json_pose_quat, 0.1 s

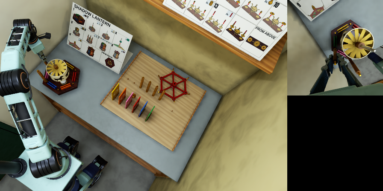R 447 443 169, -1 1 -100, -26 -96 0, 15. Base. Camera 156 -275 1321, 34 9 -93, 53 -84 12
{"arm": {"position": [0.447, 0.443, 0.169], "rotation": [0.002, -0.991, 0.132, 0.007], "gripper": 0.015}, "base": [0.000, 0.000, 0.000]}

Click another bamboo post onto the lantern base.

{"arm": {"position": [0.447, 0.443, 0.164], "gripper": 0.000}}
